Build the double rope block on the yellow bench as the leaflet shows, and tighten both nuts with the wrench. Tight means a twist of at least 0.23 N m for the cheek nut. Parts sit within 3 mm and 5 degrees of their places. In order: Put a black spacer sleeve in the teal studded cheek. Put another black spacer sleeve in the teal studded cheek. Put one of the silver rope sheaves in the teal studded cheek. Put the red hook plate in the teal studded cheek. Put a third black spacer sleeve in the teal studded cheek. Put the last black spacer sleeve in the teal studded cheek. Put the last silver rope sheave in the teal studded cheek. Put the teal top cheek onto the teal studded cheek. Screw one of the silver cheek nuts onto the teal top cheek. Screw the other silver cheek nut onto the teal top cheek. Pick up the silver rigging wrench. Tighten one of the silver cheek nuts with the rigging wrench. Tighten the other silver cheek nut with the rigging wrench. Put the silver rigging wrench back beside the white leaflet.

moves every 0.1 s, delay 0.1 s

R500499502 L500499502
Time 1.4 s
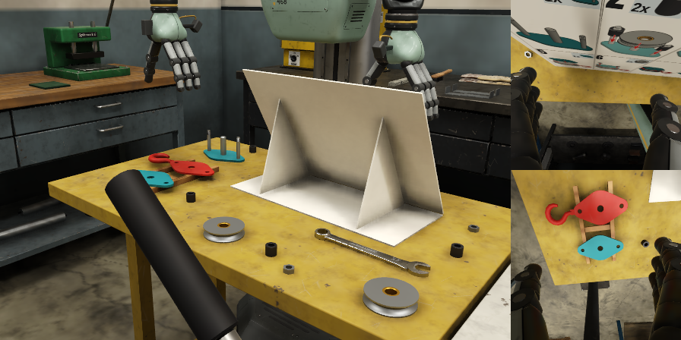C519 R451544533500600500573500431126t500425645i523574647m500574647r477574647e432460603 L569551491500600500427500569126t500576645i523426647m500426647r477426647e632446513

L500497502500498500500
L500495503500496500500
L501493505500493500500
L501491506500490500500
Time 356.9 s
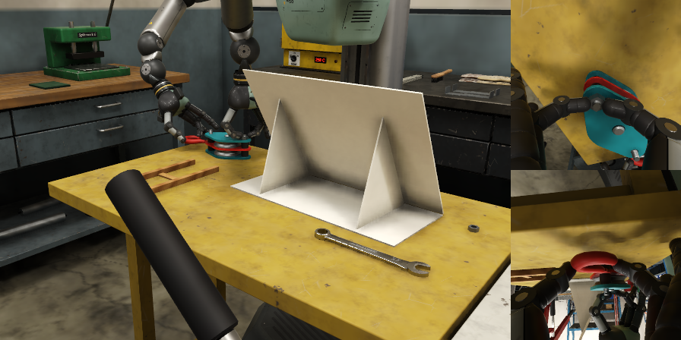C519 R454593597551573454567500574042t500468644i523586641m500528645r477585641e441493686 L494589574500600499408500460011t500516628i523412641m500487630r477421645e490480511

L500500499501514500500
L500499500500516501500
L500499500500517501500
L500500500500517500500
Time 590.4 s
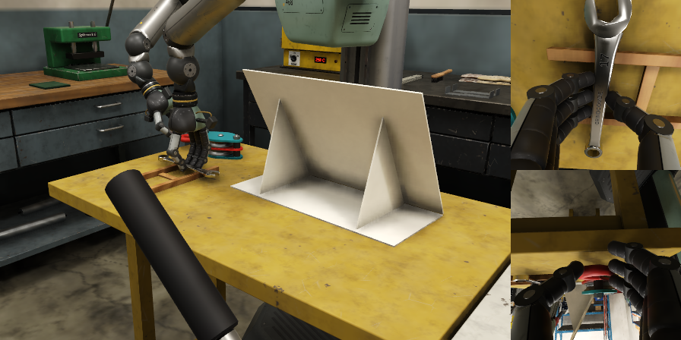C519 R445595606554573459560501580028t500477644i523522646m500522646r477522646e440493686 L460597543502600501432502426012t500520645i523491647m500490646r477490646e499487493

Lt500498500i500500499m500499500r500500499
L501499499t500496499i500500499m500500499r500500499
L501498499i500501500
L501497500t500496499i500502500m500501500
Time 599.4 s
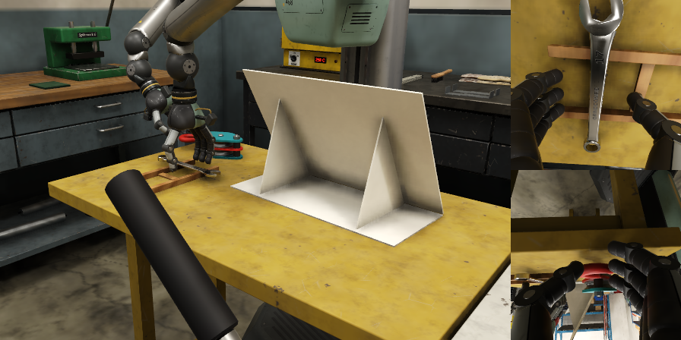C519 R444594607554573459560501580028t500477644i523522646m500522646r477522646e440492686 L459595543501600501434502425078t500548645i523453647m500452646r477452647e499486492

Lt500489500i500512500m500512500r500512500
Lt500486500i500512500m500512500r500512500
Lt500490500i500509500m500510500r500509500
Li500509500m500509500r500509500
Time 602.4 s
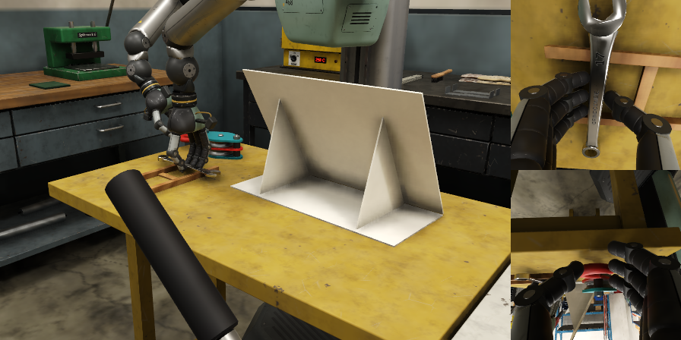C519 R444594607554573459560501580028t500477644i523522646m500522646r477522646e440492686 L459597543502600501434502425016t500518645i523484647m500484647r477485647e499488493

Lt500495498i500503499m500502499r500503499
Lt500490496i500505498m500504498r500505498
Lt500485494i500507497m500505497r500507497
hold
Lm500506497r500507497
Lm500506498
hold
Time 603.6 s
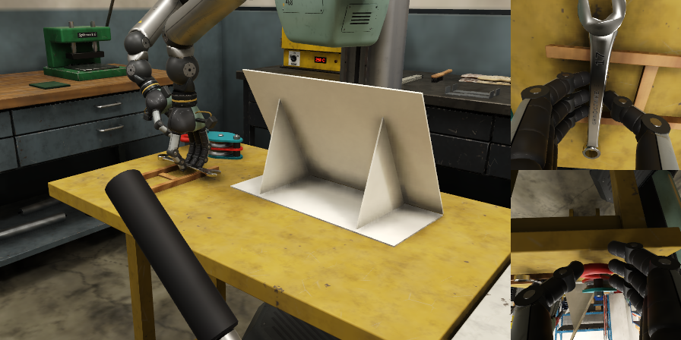C519 R444594607554573459560501580028t500477644i523522646m500522646r477522646e440492686 L459597543502600501434502425013t500517645i523486647m500486646r477486647e499488493

hold
L502498500
L502498500
hold
L501498499
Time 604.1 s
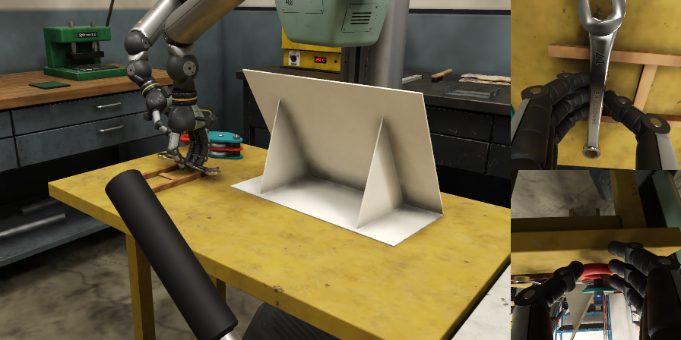C519 R444594607554573459560501580028t500477644i523522646m500522646r477522646e440492686 L459596543502600501434502425013t500517645i523486647m500486646r477486647e499487493

hold
hold
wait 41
R502499499500499500500
R503500498
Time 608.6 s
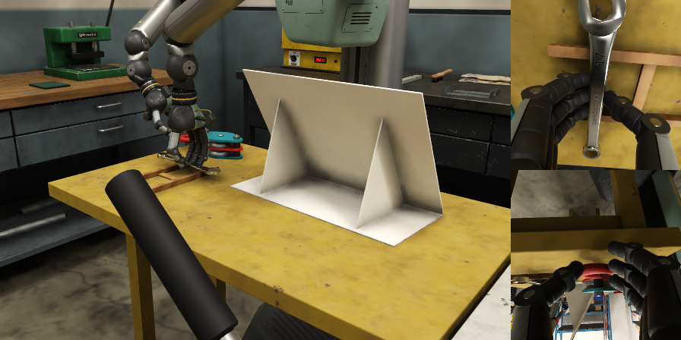C519 R444594607554573459560501580028t500477644i523522646m500522646r477522646e440492686 L459596543502600501434502425013t500517645i523486647m500486646r477486647e499487493

hold
R503499498
R503500498501500500500
R503500498
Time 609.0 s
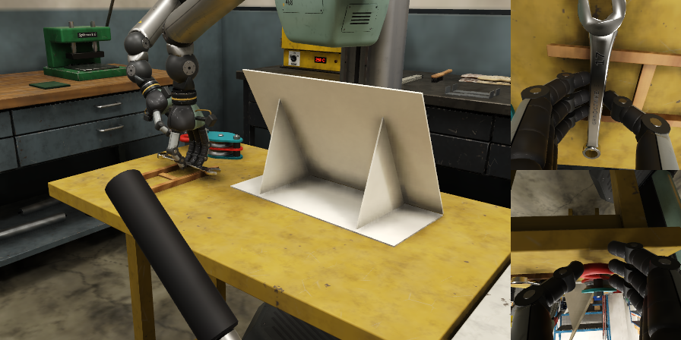C519 R444594606555573459559501581028t500477644i523522646m500522646r477522646e440493685 L459596543502600501434502425013t500517645i523486647m500486646r477486647e499487493

R503500499
hold
hold
Lt500493498i500504499m500504499r500504499
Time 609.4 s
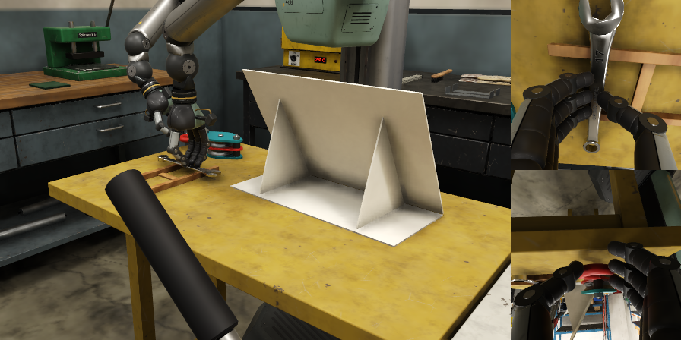C519 R445595606555573460559500581028t500477644i523522646m500522646r477522646e440493685 L459595543501600501434502425002t500509642i523489645m500490645r477490645e499487493

hold
hold
R502499499
L502501500
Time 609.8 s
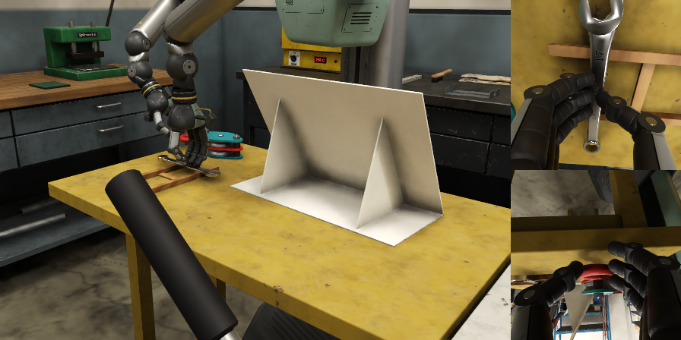C519 R445595606555573460559500581028t500477644i523522646m500522646r477522646e440493685 L459595543502600501434502425001t500509642i523489645m500490645r477490645e499487493

Lt500494498i500505499m500504499r500505499
Lm500507499
Lt500496499
Li500503499r500503499
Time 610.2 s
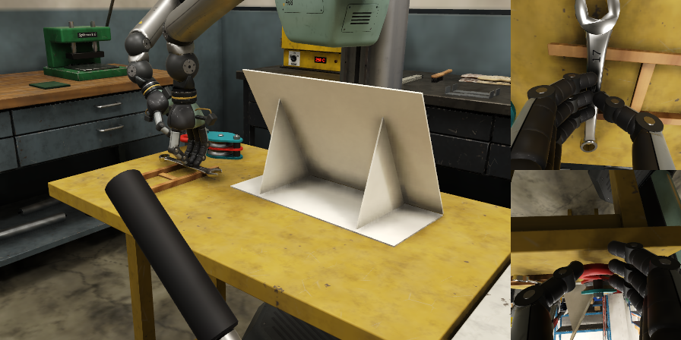C519 R445595606555573460559500581028t500477644i523522646m500522646r477522646e440493685 L459595543501600501434502425000t500505641i523493645m500491645r477494645e499487492

Lt500496498m500503499
Lt500497499i500502500r500501500
L500500499500500500500m500505499r500501500
Lt500498500m500505499r500501500
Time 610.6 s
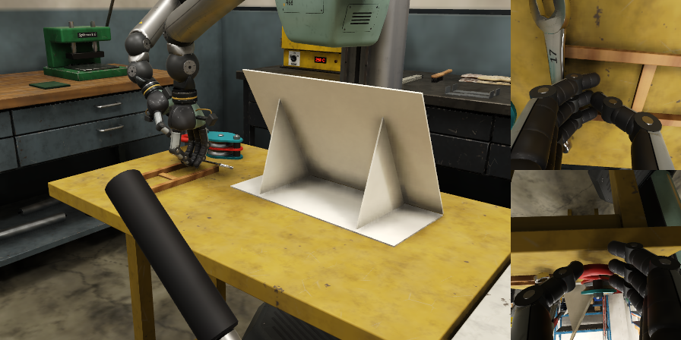C519 R445595606555573460559500581028t500477644i523522646m500522646r477522646e440493685 L459596543502600501434502425000t500503640i523495644m500491646r477496644e499487492

Lt500498500i500501500m500506498r500501500
Lt500497500i500501500r500501500
Li500502500m500505498r500502500
Li500501500r500501500
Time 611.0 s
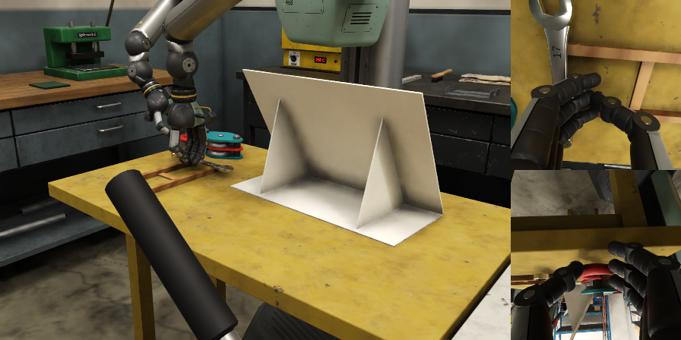C519 R445594606555573460559500581028t500477644i523522646m500522646r477522646e440493685 L459594543501600501434502425000t500502640i523496644m500491646r477497644e499486492

R500499500 L503497501t500504501i500496501m500501499r500496501
L505494504t500514503i500487502m500493500r500487502
R499499501 L508493507t500521504i500482502m500489500r500483502
R498499502 L511493509501500500500t500519504m500487501r500484502
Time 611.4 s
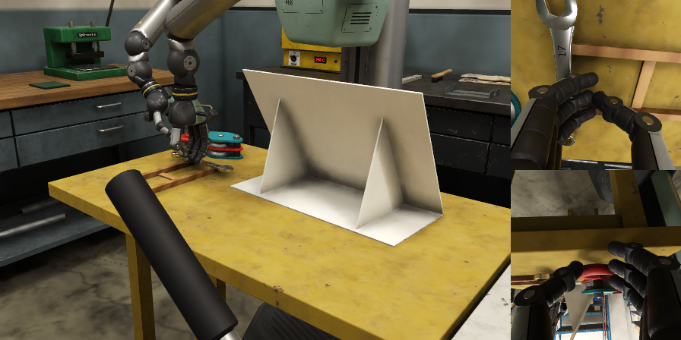C519 R445594606555573460559500581028t500477644i523522646m500522646r477522646e440493685 L460593544501600501434502425000t500507642i523490646m500489646r477492645e499486492

R499499502 L512495510501500499500t500513502i500491501
R500499501 L512498510501501499500
R500500500 L511501510i500498500m500498500
L510502508501500500500
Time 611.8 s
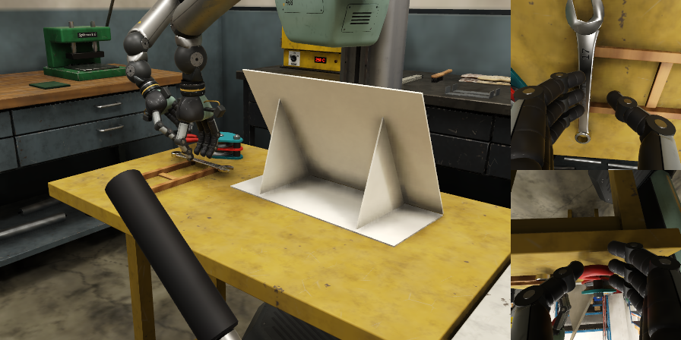C519 R444595607555573460559500581028t500477644i523522646m500522646r477522646e440493685 L464592549502600502434503425026t500523645i523479647m500478647r477479647e499485492

L508501506r500499500
L506501504
hold
hold
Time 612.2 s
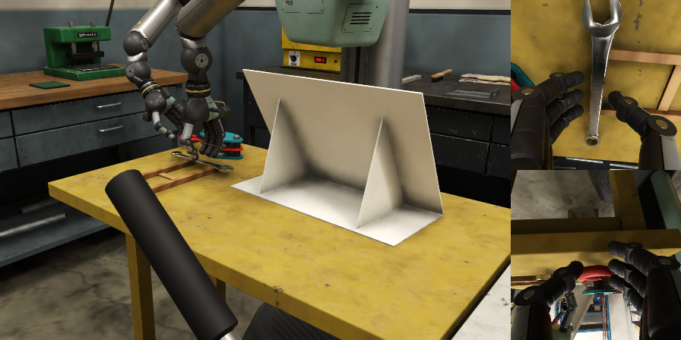C519 R444595607555573460559500581028t500477644i523522646m500522646r477522646e440493685 L467592551502600503434504425028t500523645i523478647m500478647r477478647e499487492

hold
L501501500
L501504501
L501506501500500499500
L500507500
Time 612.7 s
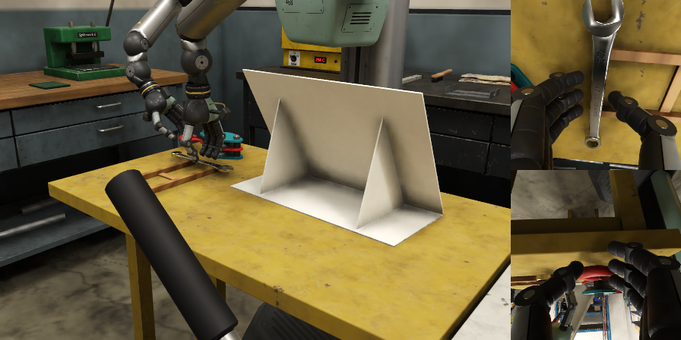C519 R444595607555573460559500581028t500477644i523522646m500522646r477522646e440493685 L467594552503600503434504425028t500523645i523478647m500478647r477478647e499487493

L500507500
L500506500
L501504500
L501503500
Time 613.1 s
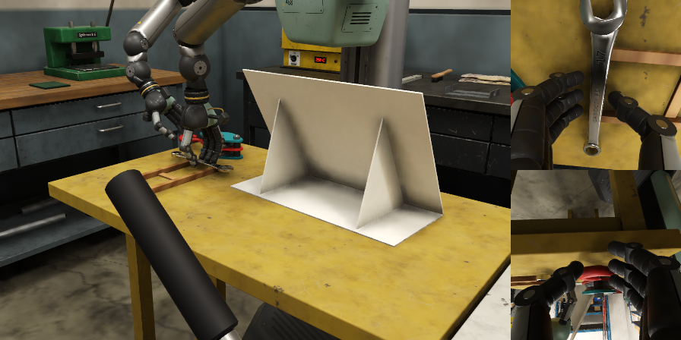C519 R444595607555573460559500581028t500477644i523522646m500522646r477522646e440493685 L466597552503600503434505425028t500523645i523478647m500478647r477478647e498490494

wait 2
Lt500498500i500502500m500502500r500502500
L502499499t500495500i500505500m500505500r500506500
Lm500505500
Lt500495500i500505500m500505500r500506500
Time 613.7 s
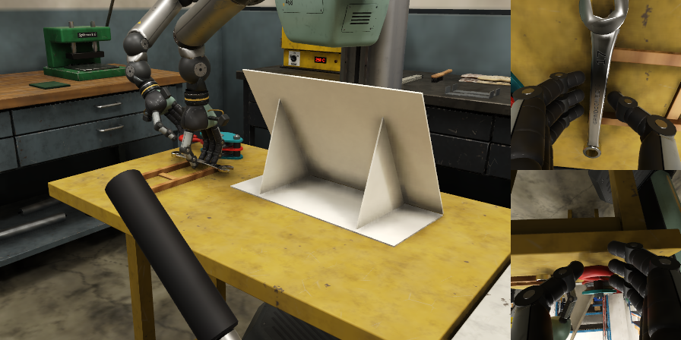C519 R444595607555573460559500581028t500477644i523522646m500522646r477522646e440493685 L466598552503600503434505425025t500522645i523480647m500480647r477480647e498490494

Lt500495500i500505500m500505500r500506500
Lt500499500i500505500m500505500r500506500
Lt500501500i500505500m500505500r500503500
Lt500498499i500501499m500501499r500502499
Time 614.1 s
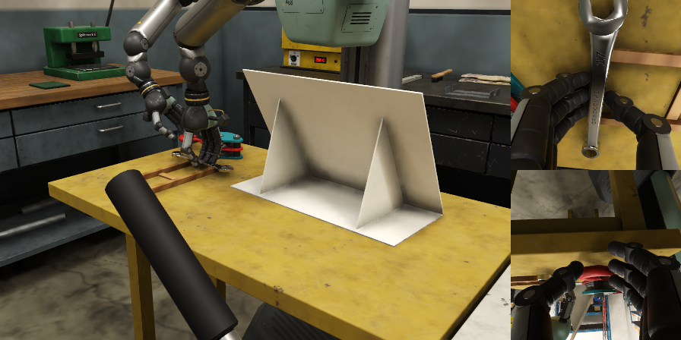C519 R444595607555573460559500581028t500477644i523522646m500522646r477522646e440493685 L466598552503600503434505425015t500518645i523485647m500485647r477486647e498490494

Lt500492498i500502499m500501499r500503499
Lt500487495i500503498m500503498r500505497
Lt500485494i500506498m500505498r500507497
Lm500506498
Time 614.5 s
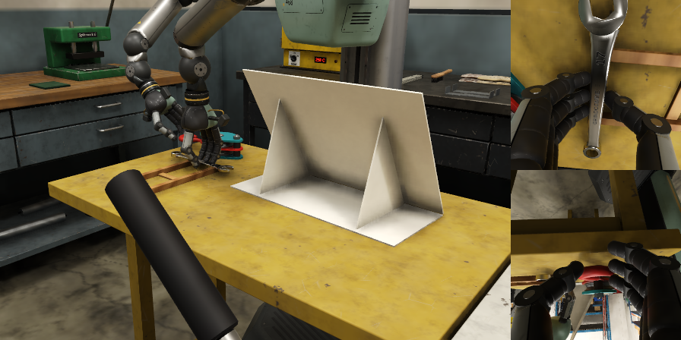C519 R444595607555573460559500581028t500477644i523522646m500522646r477522646e440493685 L466598552503600503434505425014t500518645i523486647m500486646r477487647e498490494

Li500507498
Lt500492497i500506498m500505498r500506498
Lt500496500i500506498m500504499r500505499
Lt500497500m500504499
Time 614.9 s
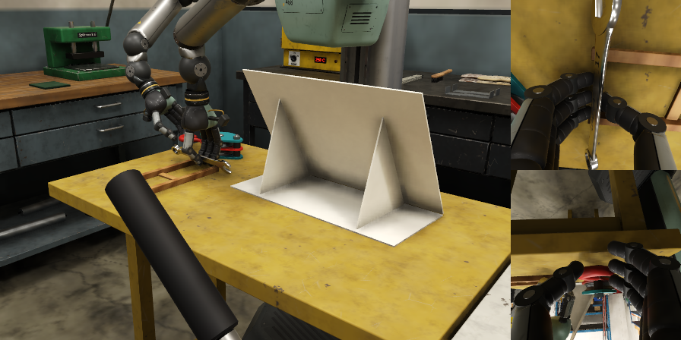C519 R444595607555573460559500581028t500477644i523522646m500522646r477522646e440493685 L466598552503600503434505425000t500508641i523490645m500490645r477491645e499490494

Lm500504499
Lt500495499i500504499m500504499r500504499
hold
hold
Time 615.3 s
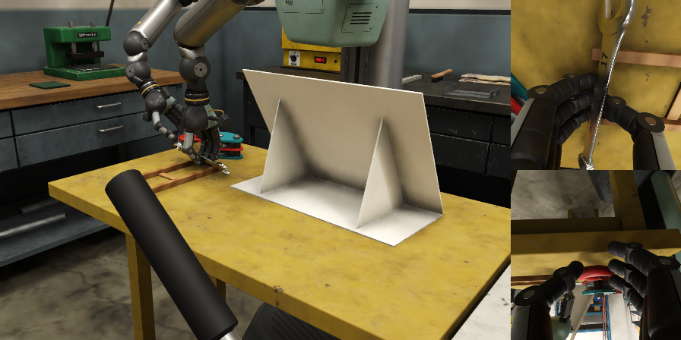C519 R444595607555573460559500581028t500477644i523522646m500522646r477522646e440493685 L466598552503600503434505425000t500508642i523493645m500493644r477494645e499490494

Li500504499m500503499r500503499
Lt500496499m500503500r500503499
Lt500500501i500502500m500501500r500501500
hold
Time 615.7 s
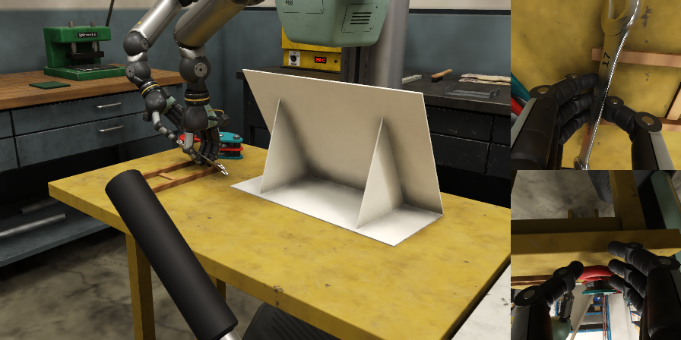C519 R444595607555573460559500581028t500477644i523522646m500522646r477522646e440493685 L466598552503600503434505425000t500505642i523495644m500495644r477497644e499490494

Lm500501500r500501500
Lt500498500i500500501m500501501r500500501
Lt500499500i500499501m500501501
Lm500501500
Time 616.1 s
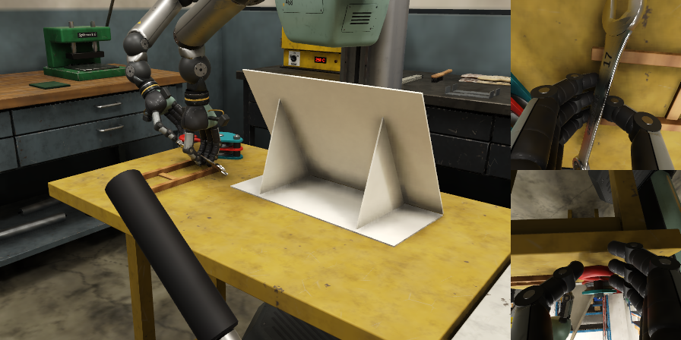C519 R444595607555573460559500581028t500477644i523522646m500522646r477522646e440493685 L466598552503600503434505425000t500506643i523495645m500494645r477497645e499490494

Lt500498499i500501500m500502499r500502500
hold
hold
R501498500 L500499499
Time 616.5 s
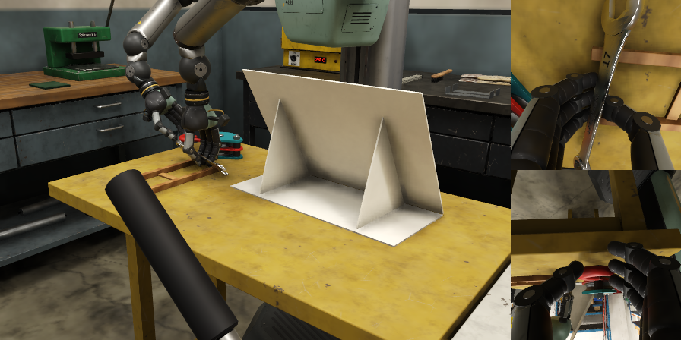C519 R444595607555573460559500581028t500477644i523522646m500522646r477522646e440493685 L466598552503600503434505425000t500506643i523495646m500494646r477497646e498490494

R500497501 L500499498r500502499
R499496502 L499498497t500497499i500502499m500503499
R499496502 L499498495500499500500t500496498r500502499
R498496502 L498498494500498500500t500495498i500503499r500502499
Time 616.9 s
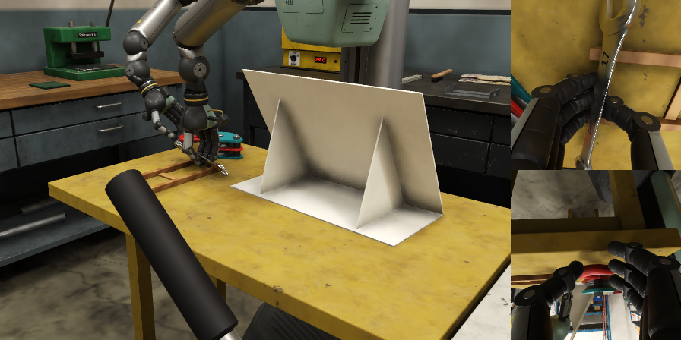C519 R443594607555573460559500581028t500477644i523522646m500522646r477522646e440492685 L466598551503600503434505425000t500506643i523495646m500494646r477497646e499490494

R498496502 L497498493m500504499
R499497501 L497498494501499500500t500495498r500502499
R500498501 L497499494501498500500
L497500494500498500500
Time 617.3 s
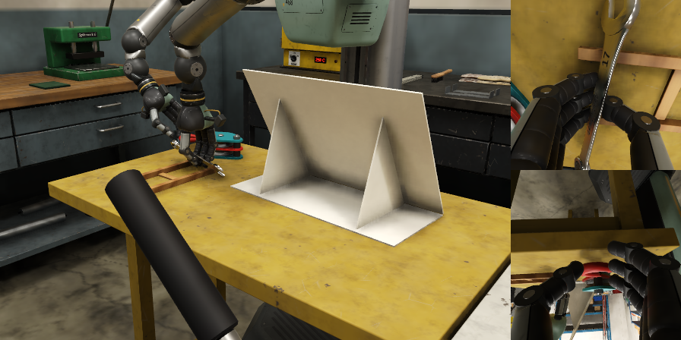C519 R442593608555574460559500581028t500477644i523522646m500522646r477522646e440492686 L464597549504600504436505424000t500505643i523496646m500494646r477498645e499490493

L497500494500498501500i500503499r500502499
L498500496
L498500497500499500500t500495498
L499500497i500502499
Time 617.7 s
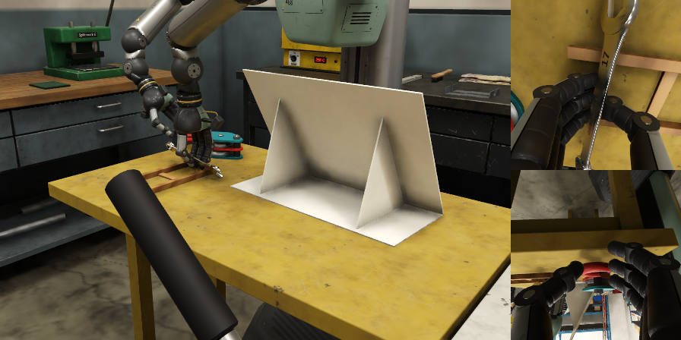C519 R442593609555573460559500581028t500477644i523522646m500522646r477522646e440491686 L462598546503600504438505422000t500505643i523496646m500494646r477498645e500490492

L499500498t500496499m500503499
L500499498t500499500i500501500m500501500r500501500
Lt500501500i500499500m500499500r500499500
hold
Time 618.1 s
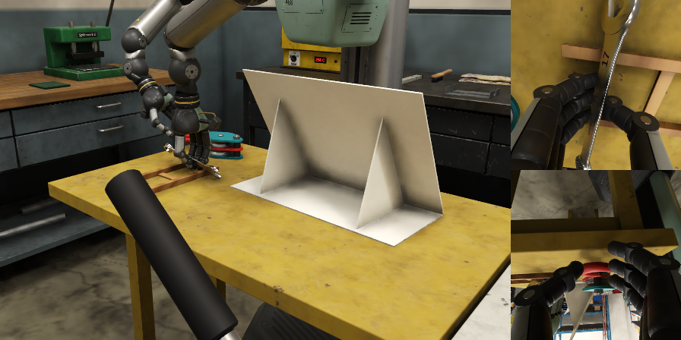C519 R442593609555573460559500581028t500477644i523522646m500522646r477522646e440492686 L461598546503600504438505421000t500505644i523497645m500494647r477498645e500490492

Lt500501500i500498500r500498500
Lt500501500m500499500
Lt500503500i500497500m500497500r500497500
Li500497500
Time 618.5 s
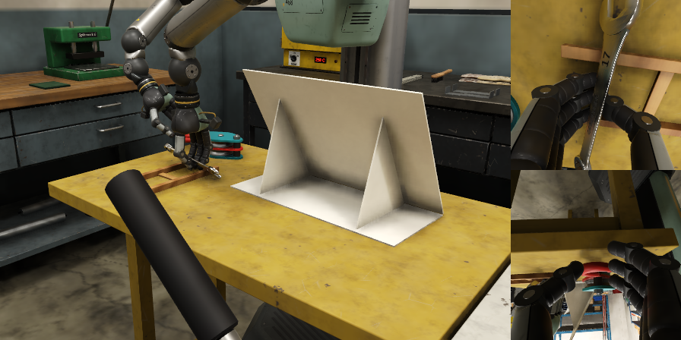C519 R442593609555573460559500581028t500477644i523522646m500522646r477522646e440492686 L461598545503600504438505421000t500507644i523495646m500493647r477496645e500490492

Lt500503499i500498500r500498500
hold
Lt500502499r500499499
Lt500505500i500496500m500497500r500494500
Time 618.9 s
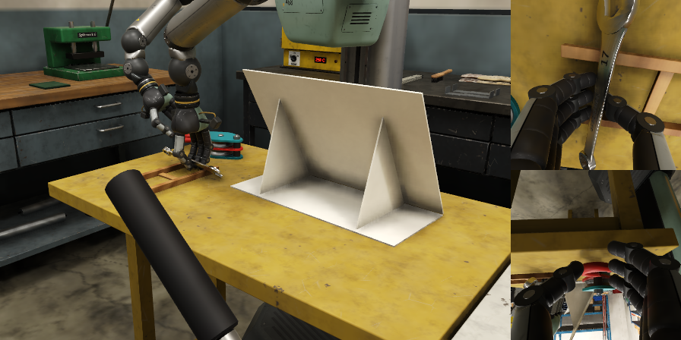C519 R442593609555573460559500581028t500477644i523522646m500522646r477522646e440492686 L461598545503600504438505421002t500510643i523492646m500490647r477493646e500490492

Lt500506501r500493500
Lt500506501i500496501r500492501
Lt500507501i500496501m500497500r500493501
Lt500507501i500496501m500497500r500497501
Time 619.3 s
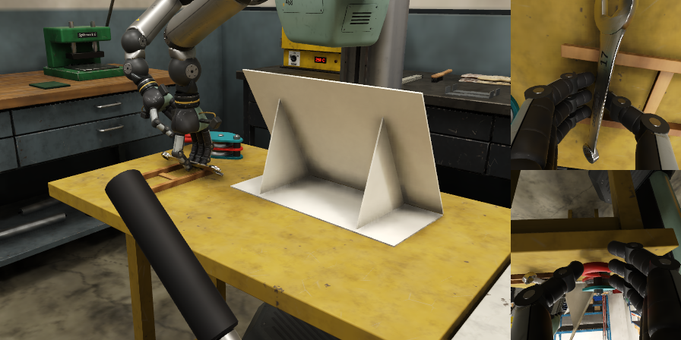C519 R442593609555573460559500581028t500477644i523522646m500522646r477522646e440492686 L461598546503600504438505421010t500515644i523489646m500488647r477487646e500490492

Lt500507501i500495500m500496500r500498500
Lt500506501i500495500m500496500r500498500
Lt500505500i500496500m500496500
Lt500503500i500495500m500496500r500496500
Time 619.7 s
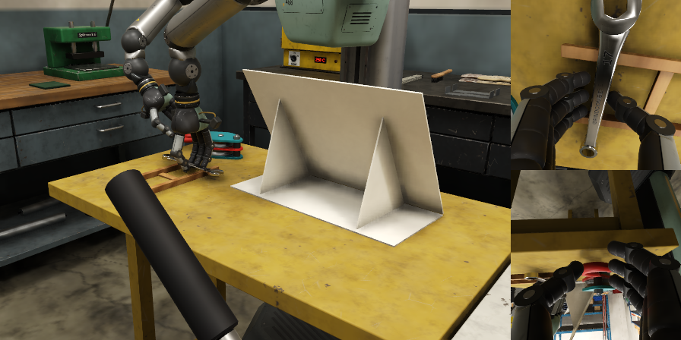C519 R442593609555573460559500581028t500477644i523522646m500522646r477522646e440492686 L461598546503600504438505421021t500522645i523484647m500484647r477483646e500490492

Lt500499500m500496500
Lt500501500i500494500m500494500r500494500
hold
hold
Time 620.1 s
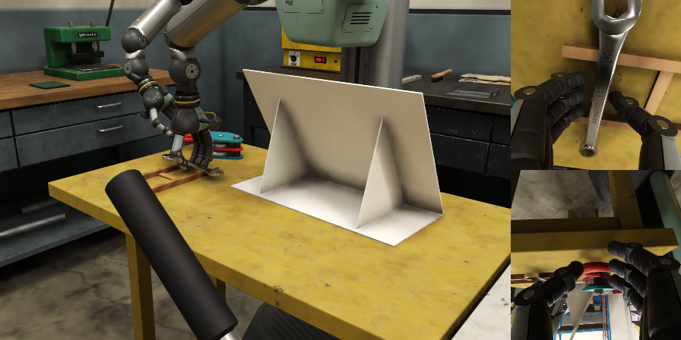C519 R442593609555573460559500581028t500477644i523522646m500522646r477522646e440492686 L461598546503600504438505421027t500524645i523479647m500479647r477479646e500490492

hold
hold
L502499500500501501500
L502499499499503501500
L501499498498504501500
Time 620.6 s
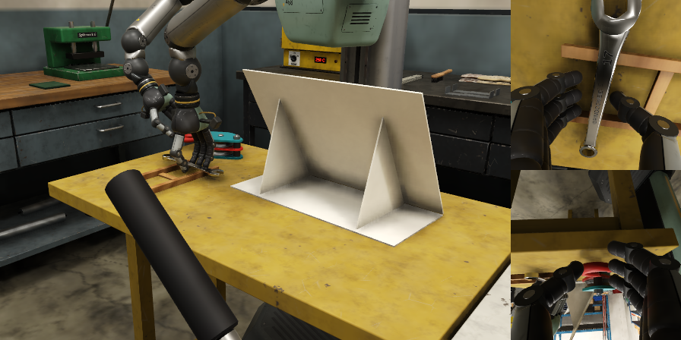C519 R442593609555573460559500581028t500477644i523522646m500522646r477522646e440492686 L461598546503600504438505422032t500525645i523476647m500476647r477476646e500490492

L501498498498505501500
L502498498499504501500
L502499499499503501500
L502499499
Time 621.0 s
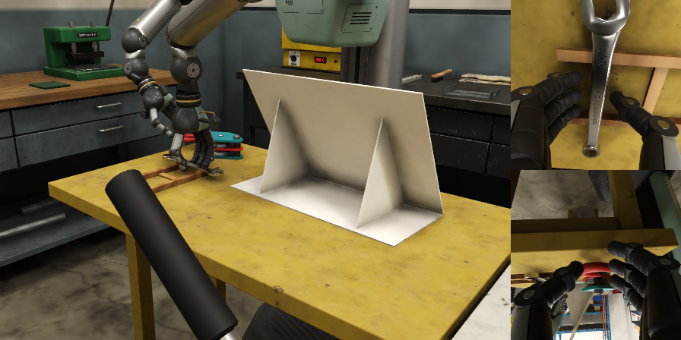C519 R442593609555573460559500581028t500477644i523522646m500522646r477522646e440492686 L461597545502600501433502426032t500526645i523476647m500476647r477476646e500489492

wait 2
L501499500t500498500i500502500m500502500r500501500
Lt500495500i500505500m500505500r500505500
Li500505500r500508500
Lt500495500i500505500m500505500r500504500
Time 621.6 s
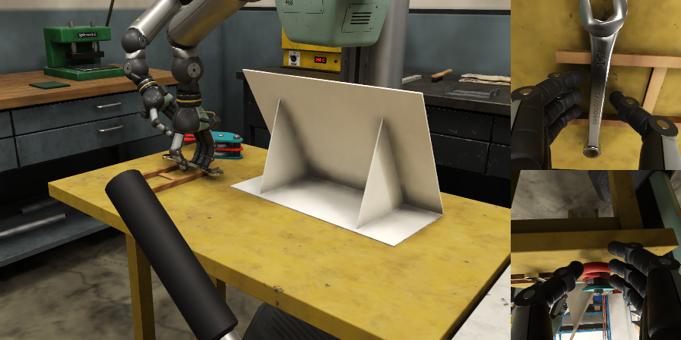C519 R442593609555573460559500581028t500477644i523522646m500522646r477522646e440492686 L461597545501600501432501427029t500524645i523477647m500477647r477477646e500489492

Lt500495500i500505500m500505500r500505500
Lt500495500i500505500m500505500r500504500
Lt500498500i500501500m500501500r500501500
Lt500495498i500502499m500502499r500502499
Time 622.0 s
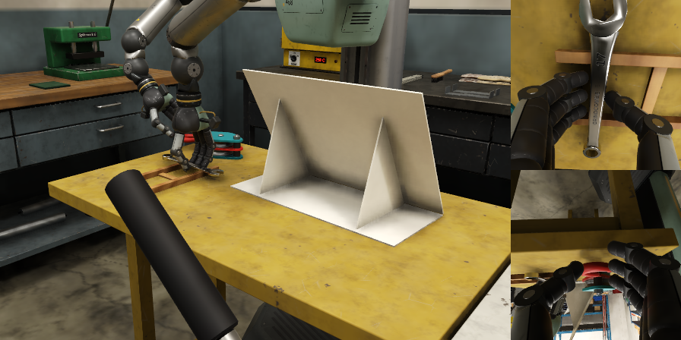C519 R442593609555573460559500581028t500477644i523522646m500522646r477522646e440492686 L461597545501600501432501427018t500519645i523483647m500483647r477483646e500489493

Lt500491496i500504498m500503498r500503498
Lt500488495i500505498m500505498r500505498
Li500505498
Li500506498m500506498r500506498
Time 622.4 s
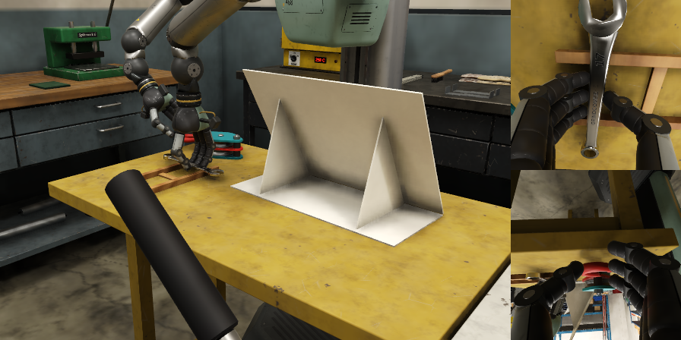C519 R442593609555573460559500581028t500477644i523522646m500522646r477522646e440492686 L461598545501600501432501427014t500516644i523484646m500484646r477484646e500489493

hold
hold
L502498500500499500500
L503497500500497500500e500496500
L504496499500493501500
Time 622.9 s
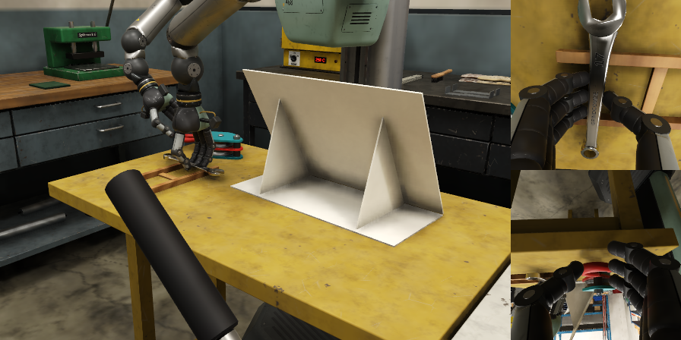C519 R442593609555573460559500581028t500477644i523522646m500522646r477522646e440492686 L462597545501600501433501426013t500516644i523485646m500485646r477485646e500489493

L504496498500490501500
L505497499501487500500
L505498499501486500500
L504499499500487500500
